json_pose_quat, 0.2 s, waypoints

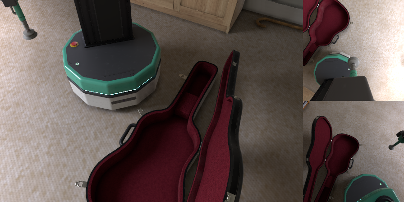R 361 -279 658, 0 0 -100, 0 -100 0, 40. Camera 1090 -82 1153, -58 17 -80, 28 96 0
{"arm": {"position": [0.361, -0.279, 0.658], "rotation": [0.000, 1.000, 0.000, 0.000], "gripper": 0.040}}

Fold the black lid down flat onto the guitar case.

{"arm": {"position": [0.362, -0.279, 0.639]}}
